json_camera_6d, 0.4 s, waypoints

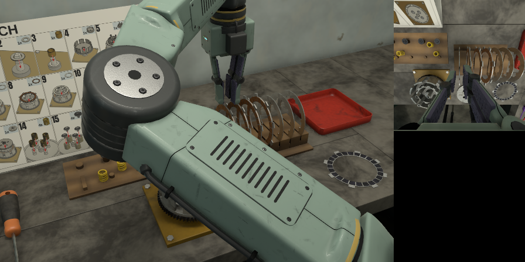R 58 -75 786, 2 82 57, 93 -23 29, 15. Base. Camera 538, -3 -82 -57
{"arm": {"position": [0.058, -0.075, 0.786], "rotation": [-0.367, -0.518, 0.772, 0.930, -0.227, 0.290], "gripper": 0.015}, "base": [0.000, 0.000, 0.000]}

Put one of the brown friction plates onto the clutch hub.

{"arm": {"position": [0.059, -0.061, 0.794], "rotation": [-0.367, -0.525, 0.768, 0.930, -0.234, 0.285], "gripper": 0.019}, "base": [0.000, 0.000, 0.000]}
